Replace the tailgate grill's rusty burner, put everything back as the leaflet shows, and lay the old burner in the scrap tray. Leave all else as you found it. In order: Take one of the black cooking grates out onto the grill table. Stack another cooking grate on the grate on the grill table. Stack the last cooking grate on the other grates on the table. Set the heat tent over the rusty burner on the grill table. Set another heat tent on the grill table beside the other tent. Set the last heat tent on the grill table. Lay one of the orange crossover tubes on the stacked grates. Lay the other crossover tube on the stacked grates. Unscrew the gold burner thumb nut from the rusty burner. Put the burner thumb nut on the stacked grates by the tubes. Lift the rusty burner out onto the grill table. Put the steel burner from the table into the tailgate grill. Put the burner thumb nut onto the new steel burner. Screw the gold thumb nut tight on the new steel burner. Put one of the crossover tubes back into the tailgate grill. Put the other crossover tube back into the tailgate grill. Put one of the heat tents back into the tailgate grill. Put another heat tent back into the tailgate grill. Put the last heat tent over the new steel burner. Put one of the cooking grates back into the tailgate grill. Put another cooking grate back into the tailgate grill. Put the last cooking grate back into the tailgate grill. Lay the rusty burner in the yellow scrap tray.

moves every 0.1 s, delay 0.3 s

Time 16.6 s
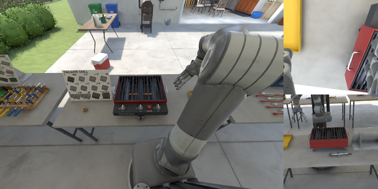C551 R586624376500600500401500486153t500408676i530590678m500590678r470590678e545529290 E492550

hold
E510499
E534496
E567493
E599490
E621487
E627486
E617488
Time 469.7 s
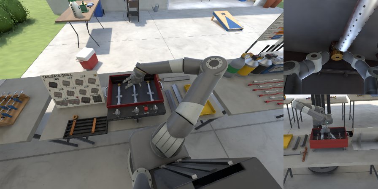C556 R484672403480590538406493467030t500481672i530599674m500534679r470606672e584579338 E485555

R505501506t500498501m500480495
R505501506m500478494
Rm500476494
Rm500474493
R506501504m500473492
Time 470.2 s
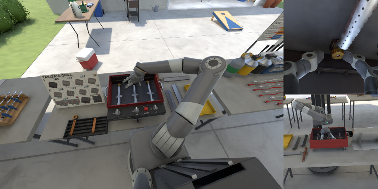C556 R484672404480590538406493467038t500473675i530599674m500534679r470606672e583579339 E485555

Rm500471491
Rm500470491
R505501503500501500500t500497501i500522486m500475493r500516488
R498501497500499500500m500474492r500515489
R492501492500496501500t500496500i500519487m500476492
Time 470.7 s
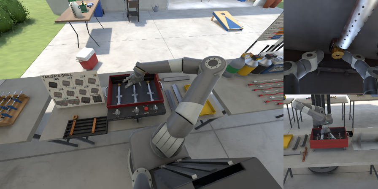C556 R484672404480590538406493467036t500473675i530599674m500533679r470606672e583579339 E485555

R494501493500491501500i500510492r500505495
R500500496499486500500r500505495
R504500500499484500500m500491496e513511496
R504500501500483500500m500493497
R504500500500483500500m500495498
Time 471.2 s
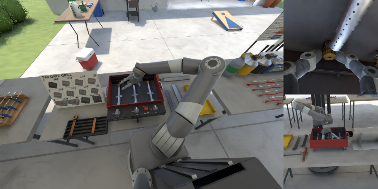C556 R480673401474590534412492454025t500470676i530623658m500518675r470621660e584580339 E485555

R503500501500485500500m500497499
R503501502500491500500m500499500
Rm500502500
Rm500503501
Rt500503500m500502501
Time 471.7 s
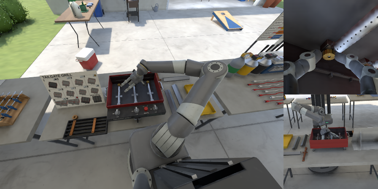C556 R480672402465590526428492431026t500469676i530624657m500519675r470624657e588585338 E485555

Rt500504500m500504502
Rt500504500m500504502
Rt500504500
Rt500504501
Rt500504500
Rt500501500
Rt500504499i500499501m500492498r500498502
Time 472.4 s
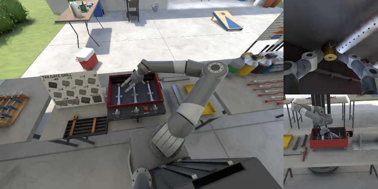C556 R480673402465590526428492432027t500475676i530624657m500525678r470624657e588585338 E485555

Ri500496503r500497503
Rt500505499i500495504m500492498r500496504
Rt500506498i500495504m500493498r500495504
Rt500507498i500496503m500492498r500495504
Rt500508497i500496503m500491497r500496503
Rt500509497i500497503m500490497r500497502
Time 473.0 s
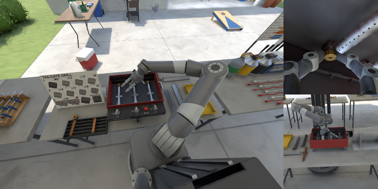C556 R480673402465590526428492432022t500476676i530620661m500520677r470621660e588585338 E485555

Ri500497502m500489496r500497502
R500499499500501500500t500510497i500497502m500487496r500497502
R499499499500505500500t500511496m500486495
R499500499500510500500e497496501
R499500499500513500500t500512496i500499501m500484494r500498502
R499499499500513500500
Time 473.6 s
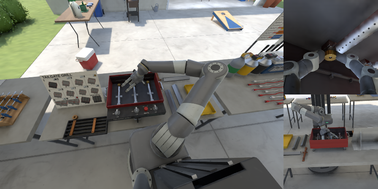C556 R480673402466590526426492433020t500476676i530614665m500520677r470615665e588584337 E485555

R499499499500513500500t500514495i500498502m500482493r500497502
R499500499500513500500t500515495i500497502m500481493r500496502
R499500499500513500500i500494504m500480492r500495503
R499499499500512500500t500516494i500494504m500479491r500492505
R499500500500512500500i500492505m500477491r500492505e492496504
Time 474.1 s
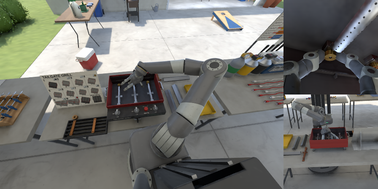C556 R480673402473590533413491452020t500476676i530613667m500520677r470612667e584580338 E485555

R499500500500512500500t500517493m500476490r500492505
R499500500500508500500t500518493m500475489r500496502
Rt500519493m500474489r500499500
Rt500520492m500474488r500502499
R500500500i500501499m500472488r500503498
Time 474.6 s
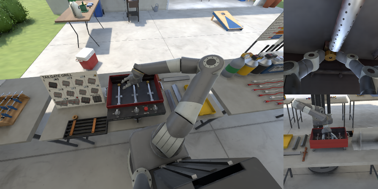C556 R480673401481590539404491473019t500477676i530604672m500519677r470602673e580578340 E485555

Rt500516494m500478491r500502499
Rt500505498i500501500m500492497r500499500
Rt500499500i500500501m500501500r500498501
Rt500498500i500499501m500502500
Rt500497500m500503500
Rt500496500m500504500
Rt500494500i500511493m500507500r500511494
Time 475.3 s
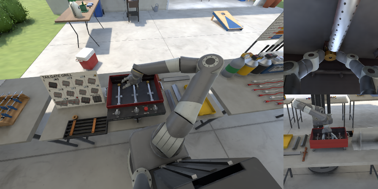C556 R480673401481590539404491473022t500475676i530604672m500521677r470602673e580577340 E485555

Rt500496500i500516489m500505501r500517489
Ri500517488r500518488
Ri500510492r500513490
R500500500500499500500i500507494m500501500r500508494
R501499500500493500500i500505496r500504496
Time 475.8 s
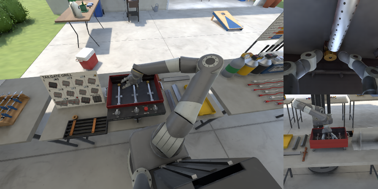C556 R480673401481590539404491474035t500470676i530614666m500527678r470613666e580577340 E485555

R501499500500487500500r500502498
R501499501500485500500r500501499
R501500501500484500500e512511496
R501500501500484500500i500502498
R501500501500484500500
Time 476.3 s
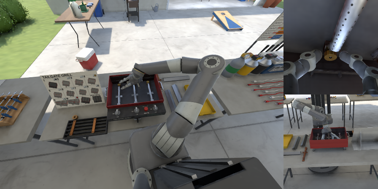C556 R480673401476590536408492461036t500469676i530624658m500529678r470623658e583579339 E485555

R500499501500485500500
R501500501500486501500
R501500501500491501500
R500500500
hold
